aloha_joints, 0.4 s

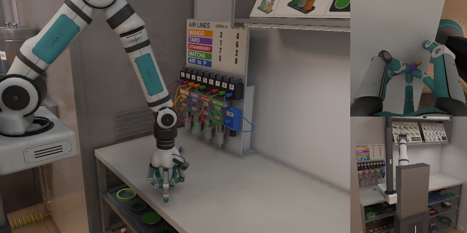R joints 24 34 126 -1 20 -151, 428 -165 31, 0 0 -100, -62 79 0, 8, tips 0 -9 130, 57 -18 152, 6 12 134, -7 12 134, -34 -11 151. Torso joints 764. Base. Camera -90 -938 594, 55 77 -32, 81 -59 0
[0.419, 0.598, 2.202, -0.011, 0.344, -2.644, 0.05, 0.000, -0.009, 0.130, 0.057, -0.018, 0.152, 0.006, 0.012, 0.134, -0.007, 0.012, 0.134, -0.034, -0.011, 0.151, 0.764, 0.000, 0.000, 0.000]

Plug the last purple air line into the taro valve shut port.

[0.419, 0.598, 2.202, -0.011, 0.344, -2.644, 0.07, 0.000, 0.005, 0.117, 0.048, -0.015, 0.149, -0.002, -0.005, 0.118, -0.019, 0.026, 0.142, -0.020, -0.006, 0.149, 0.764, 0.000, 0.000, 0.000]
